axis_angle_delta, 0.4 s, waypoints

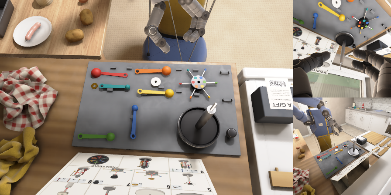R 682 42 1098, 57 31 -76, -58 81 -10, 54, tips 0 -42 169, 15 34 161, -15 35 161. Base. Camera 1040 48 1555, -37 -12 -92, -21 98 -5

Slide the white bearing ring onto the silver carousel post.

position: -1.9 -3.0 -4.1; rotation: -0.62 -0.20 0.76 30.5; gripper: 4.9; thumb: 0.0 0.5 -0.8; index: 0.0 0.0 -0.1; middle: 0.0 -0.1 -0.1
base: 0.0 0.0 0.0
